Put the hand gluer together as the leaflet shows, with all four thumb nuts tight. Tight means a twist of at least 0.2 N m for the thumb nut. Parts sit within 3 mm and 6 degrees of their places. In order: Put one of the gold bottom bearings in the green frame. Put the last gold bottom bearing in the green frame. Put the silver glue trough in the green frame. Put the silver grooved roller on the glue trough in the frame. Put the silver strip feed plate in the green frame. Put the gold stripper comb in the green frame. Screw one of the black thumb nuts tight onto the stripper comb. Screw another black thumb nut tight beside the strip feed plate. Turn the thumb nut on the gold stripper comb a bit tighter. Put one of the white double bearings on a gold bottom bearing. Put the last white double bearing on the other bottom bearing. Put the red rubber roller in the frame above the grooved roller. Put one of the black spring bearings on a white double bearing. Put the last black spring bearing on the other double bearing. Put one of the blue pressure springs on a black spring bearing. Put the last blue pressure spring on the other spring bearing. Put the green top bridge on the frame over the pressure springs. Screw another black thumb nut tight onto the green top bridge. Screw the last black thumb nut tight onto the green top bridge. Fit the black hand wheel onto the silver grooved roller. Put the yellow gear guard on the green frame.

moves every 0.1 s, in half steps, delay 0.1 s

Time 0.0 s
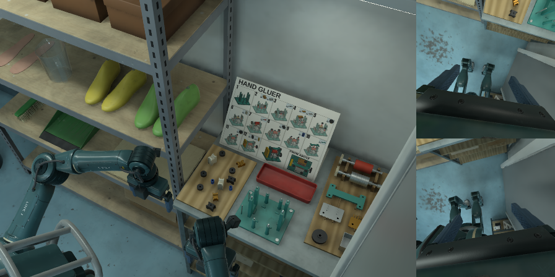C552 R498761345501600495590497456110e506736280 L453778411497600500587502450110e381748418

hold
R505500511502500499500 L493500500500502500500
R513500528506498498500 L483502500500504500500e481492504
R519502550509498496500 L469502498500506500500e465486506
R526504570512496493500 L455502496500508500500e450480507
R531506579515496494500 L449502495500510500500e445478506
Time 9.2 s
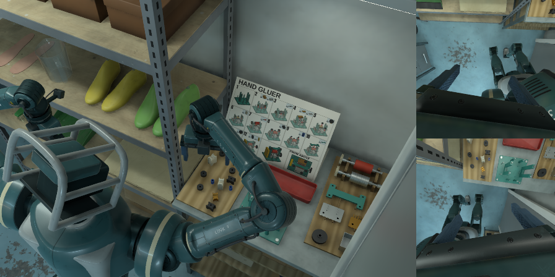C552 R496749424503600496599497489110e532709364 L381748444497600500574502433110e312726453

B508501504
B509501504
B509501503
B510501503
B510501504
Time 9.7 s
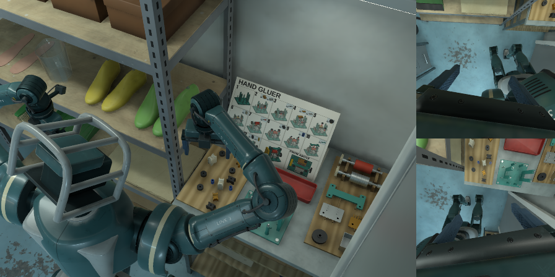C552 R497749430503600496599497490110e533709370 L381748448497600500575502434110e312726457

B510502504
B511502504
B511501504
B511501504
B510501504
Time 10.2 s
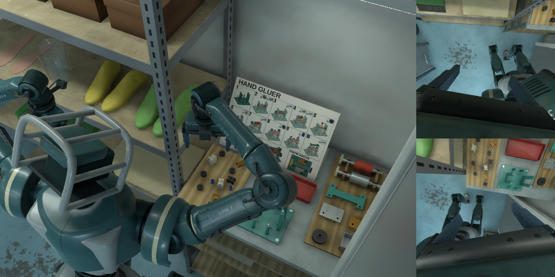C552 R497749437503600496600497492110e535709378 L381748454497600500576502435110e312726461

B510501504
B510501504
B510502504
B510502504
B509501503
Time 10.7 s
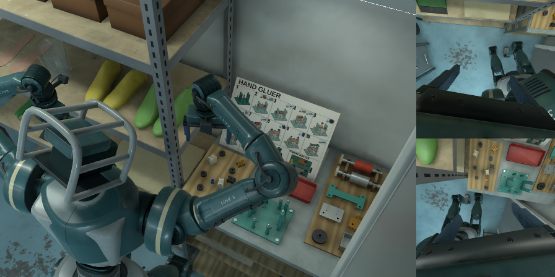C552 R497749444503600496600497493110e536709385 L381748459497600500577502436110e311726465

B508501503
B508501503
B507501503
B507501502
B506500502
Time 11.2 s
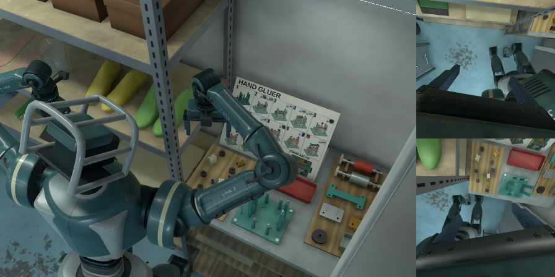C552 R497749449503600496600497495110e536709391 L381748463497600500578502437110e311726468

B505500502
B504500502
B503501501
B502501501
hold
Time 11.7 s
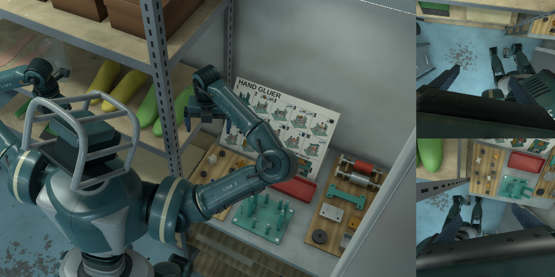C552 R497749452503600496600497495110e537709393 L381748465497600500578502438110e311726469

hold
R500500500
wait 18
R503500500
R509502499500502500500
R519504496502506499500
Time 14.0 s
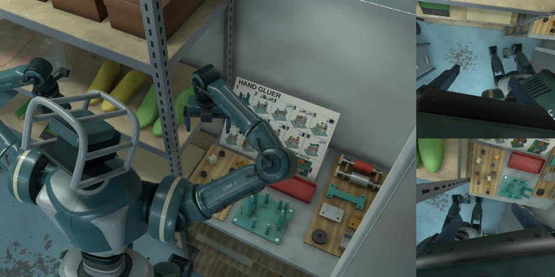C552 R497749452503600496600497495110e537709393 L381748465497600500578502438110e311726469

R528506494503510498500e503504478
R537508493502512496500
R543510491502512496500e506510468
R551514488503514498500e509514461
R556516481503518498500e511520457
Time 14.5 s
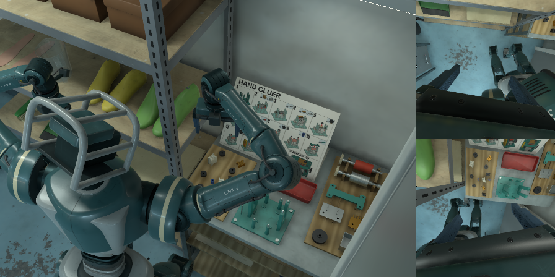C552 R507751450505600498599495485110e539712385 L381749465497600500578502438110e311726469

R559522479502518499500e513524456
R558528477502518499500e513530456
R557534476503518500500e515536457
R554540473501516502500e515544457
R552548472500514503500e513548461
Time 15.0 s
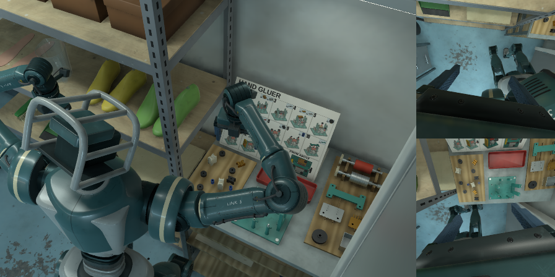C552 R522759443504600500595496468110e543722373 L381748465497600500578502438110e311726469

R544554475499512506500e514554465
R533558478499510506500e514558472
R523564483499506506500e513562481
R513568488498502507500e513566488
R501568494498500507500e512564496
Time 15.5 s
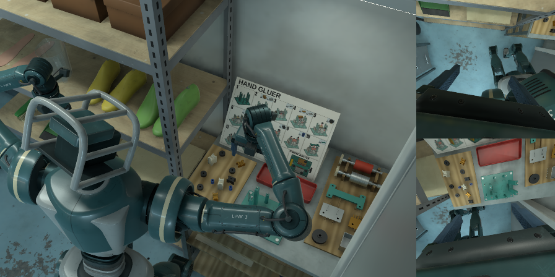C552 R531775437498600499592501460110e547739366 L381749465497600500578502438110e311726469

R491570501498496507500
R480568507498490507500e511564515
R472564513499488506500e511566525
R466560518498486504500e508560531
R461552521500482503500e506550538 Le500500500
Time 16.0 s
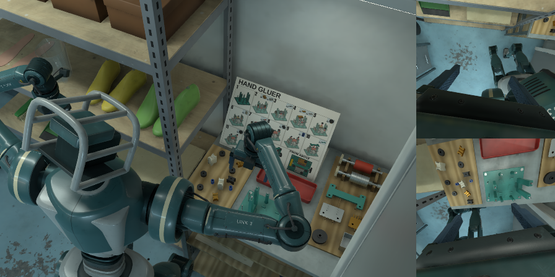C552 R527794439492600497594506467110e550756371 L381748465497600500578502438110e311724469

R456546525501478502500e506544542
R452542523499478498500e504540546
R453534524500478497500e502530550
R454532521502478496500e500522547
R460524520501478494500e499518546
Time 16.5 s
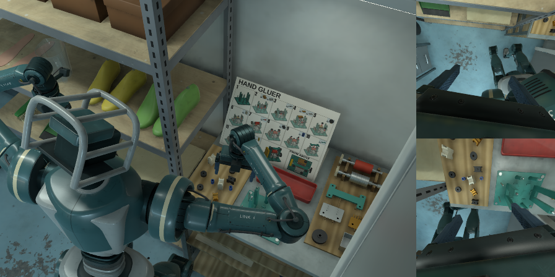C552 R515805446494600495599505486110e551766384 L381749465497600500578502438110e311726470

R463518517501480494500e499510543
R466518515501482494500
R472514513501484494500e498506534
R475510511502484496500
R481508509502488496500e498498524
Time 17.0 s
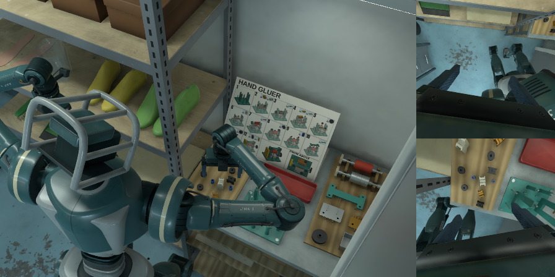C552 R506810451500600495600500504110e550768395 L381748465497600500578502438110e311726470

R485506506502492496500
R491502504502494496500
R496502501
R498502501500498500500
hold
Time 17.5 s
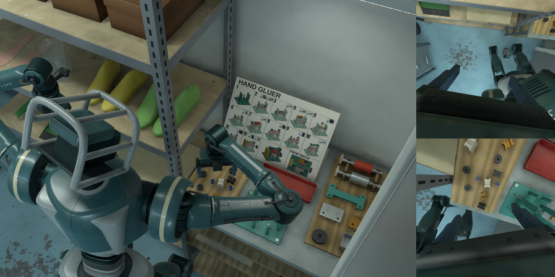C552 R504811452504600497599497511110e549769398 L381748465497600500578502438110e311726470

R500500500
hold
R500502500500500500460
R500514500500500500460
R500530500500500500460e499500496
R500544500500500500460
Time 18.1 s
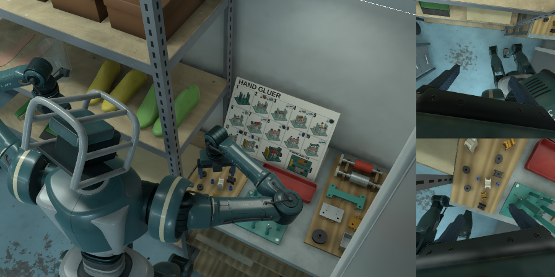C552 R504814452504600497599497511091e549769397 L381748465497600500578502438110e311726470

R500556500500500500460
R499562498500500500460
R500562500500500500460
R499562498500500500468
R496562498
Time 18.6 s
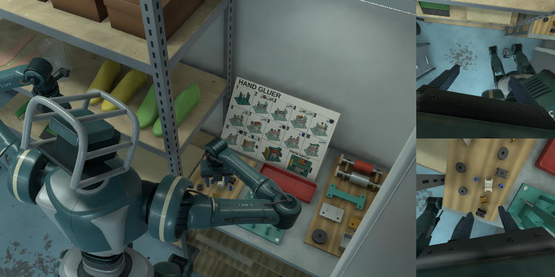C552 R503831452503600496599497511046e548774396 L381748465497600500578502438110e311726470

R496560498
R498558497
R499546498
R498534501
R501526502
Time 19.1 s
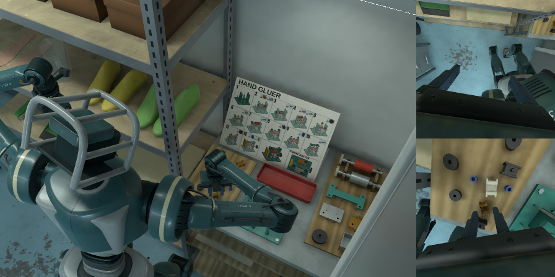C552 R503844452504600496599497511032e547779396 L381748465497600500578502438110e311726470

R500524500
R500522500
R498520501
R498512501
hold
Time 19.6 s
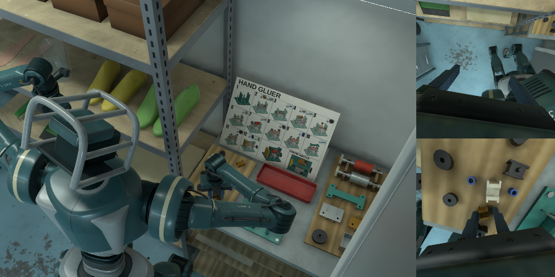C552 R503850452503600497599497511032e546781396 L381748465497600500578502438110e311726470

hold
R502500499500500500495
hold
hold
R500500500500500500495
hold
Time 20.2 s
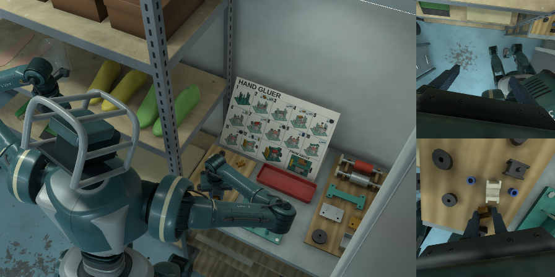C552 R503850452503600497599497511022e546781396 L381748465497600500578502438110e311726470

R500500500500500500495
hold
R500500500500500500495
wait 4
R502484499500502500500
R505466496
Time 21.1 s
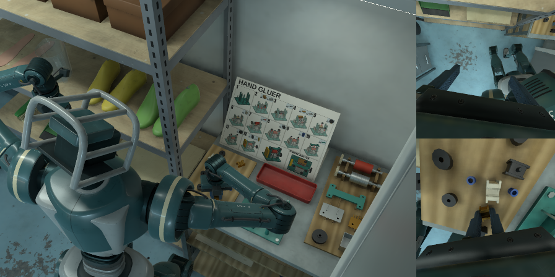C552 R503849452503600497599497510020e546780396 L381748465497600500578502438110e311726470

R509444496500504500500
R514432495500506500500
R523430491500514500500
R535436487500520500500
R544442485498524501500
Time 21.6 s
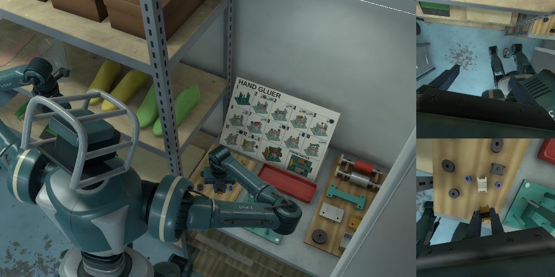C552 R508832449503600497600497500020e549771390 L381748465497600500578502438110e311726470

R548444485498526501500
R549444482500528500500
R547446480499528498500
R552454479499526498500
R558466477500526500500
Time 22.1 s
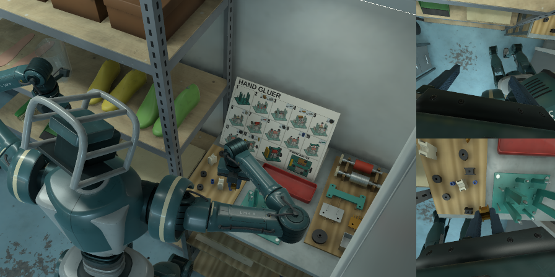C552 R521817443502600495597497475020e551760378 L381748465497600500578502438110e311726470

R562482472500526500500
R562494470500526500500
R552500477500522500500
R538500484500514500500
R521500492499508498500
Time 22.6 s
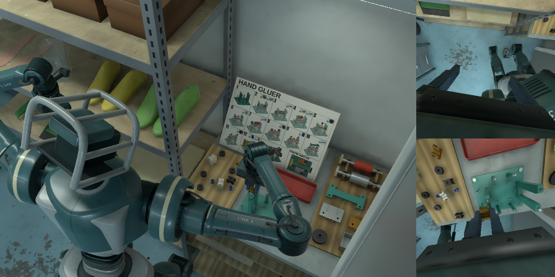C552 R535815437501600495590497456020e549752367 L381748465497600500578502438110e311726470

hold
hold
hold
R496506498
R496510498502498499500
R496512498
